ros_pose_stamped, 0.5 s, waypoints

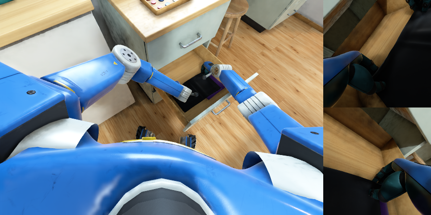R 701 -191 351, 11 4 -99, 95 30 11, 14, tips 15 32 124, 21 62 125, 4 61 125. L 518 -15 343, 2 1 -100, -92 -40 -3, 15, tips 15 -32 124, 21 -62 125, 4 -62 125. Base. Camera 108 8 1090, 35 6 -93, 17 -99 0
right_pose: {position: {x: 0.7011, y: -0.1915, z: 0.3511}, orientation: {x: 0.591, y: 0.804, z: 0.047, w: 0.032}}
right_gripper: {position: 0.0142}
right_thumb: {thumb_x: 0.0153, thumb_y: 0.0322, thumb_z: 0.1242}
right_index: {index_x: 0.0210, index_y: 0.0617, index_z: 0.1251}
right_middle: {middle_x: 0.0039, middle_y: 0.0612, middle_z: 0.1253}
left_pose: {position: {x: 0.5176, y: -0.0150, z: 0.3432}, orientation: {x: -0.837, y: 0.548, z: -0.006, w: 0.012}}
left_gripper: {position: 0.0147}
left_thumb: {thumb_x: 0.0151, thumb_y: -0.0320, thumb_z: 0.1241}
left_index: {index_x: 0.0210, index_y: -0.0617, index_z: 0.1253}
left_middle: {middle_x: 0.0044, middle_y: -0.0616, middle_z: 0.1250}
base: {forward: 0.0000, left: 0.0000, turn_left: 0.000}

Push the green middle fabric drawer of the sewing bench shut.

right_pose: {position: {x: 0.7089, y: -0.1594, z: 0.3561}, orientation: {x: 0.589, y: 0.803, z: 0.073, w: 0.053}}
right_gripper: {position: 0.0150}
right_thumb: {thumb_x: 0.0152, thumb_y: 0.0320, thumb_z: 0.1242}
right_index: {index_x: 0.0211, index_y: 0.0615, index_z: 0.1251}
right_middle: {middle_x: 0.0042, middle_y: 0.0608, middle_z: 0.1249}
left_pose: {position: {x: 0.5512, y: -0.0051, z: 0.3493}, orientation: {x: -0.837, y: 0.547, z: -0.006, w: 0.012}}
left_gripper: {position: 0.0149}
left_thumb: {thumb_x: 0.0153, thumb_y: -0.0320, thumb_z: 0.1238}
left_index: {index_x: 0.0205, index_y: -0.0619, index_z: 0.1247}
left_middle: {middle_x: 0.0044, middle_y: -0.0617, middle_z: 0.1250}
base: {forward: 0.0001, left: 0.0001, turn_left: 0.000}
